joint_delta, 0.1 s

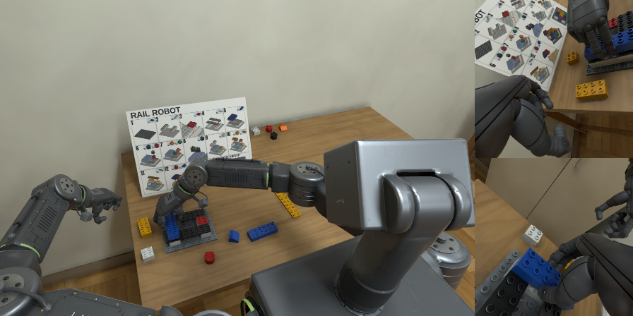R joints 79 -8 -88 54 98 -54 -32, 518 203 57, 0 0 -100, 3 100 0, 26, tips 13 19 104, 20 58 106, 5 58 105, -8 35 47, -19 35 43. L joints 96 64 -106 76 123 -53 -50, 573 364 99, 0 0 -100, -64 77 0, 16, tips 14 -20 91, 14 -59 92, 5 -37 63, -8 -34 55, -18 -33 50. Torso joints 636. Base. Camera -58 247 789, 70 -31 -64, -37 -93 4

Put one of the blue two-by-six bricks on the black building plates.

R497498500495500501495485t503526491i498485496m499488495r500499501l500500500 Lt500500501i500501500m500500500r500500500l500500500 B500500500
